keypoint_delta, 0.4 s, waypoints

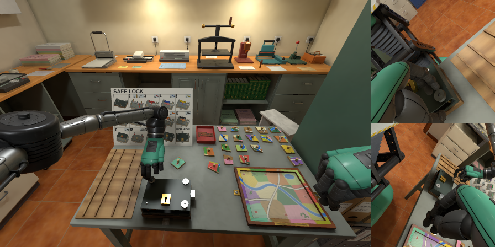R 289 314 155, 0 100 0, -100 0 8, 0, tips 15 61 117, 22 45 123, 5 41 120, -10 42 58, -21 41 53. L -130 493 362, 0 100 0, 13 0 99, 35, tips 15 -22 124, 24 -72 125, 6 -72 125, -10 -40 66, -22 -39 59. Base. Head 6 34. Camera 1396, 0 60 80, 100 1 0

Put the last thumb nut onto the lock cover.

R500500500500499500500499500t502502499i499496498m500501501r500500500l499500499 L499498518488499497512500506t501499500i500500500m500500500r500500500l500500500 B500500500
